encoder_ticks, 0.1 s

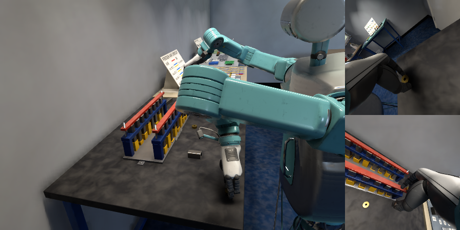R joints 106 59 -67 115 -113 102 -112, 524 -301 221, -1 0 -100, 94 -34 0, 28, tips 15 17 124, 15 76 125, 6 44 74. L joints 122 15 -124 127 -70 88 26, 324 170 16, -1 0 -100, 30 -95 0, 13, tips 15 -26 125, 15 -64 126, 6 -44 75. Torso joints 227. Base. Camera 301 709 502, 29 -87 -39, -96 -28 -8
3257,2714,1283,3352,766,3213,770,28,15,17,124,15,76,125,6,44,74,3439,2223,642,3490,1251,3055,2346,13,15,-26,125,15,-64,126,6,-44,75,227,0,0,2048

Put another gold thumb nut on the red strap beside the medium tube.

3257,2714,1282,3352,766,3213,770,28,16,17,124,15,76,125,7,44,73,3439,2224,642,3490,1251,3055,2346,0,16,-42,120,17,-49,120,6,-44,72,227,0,0,2048
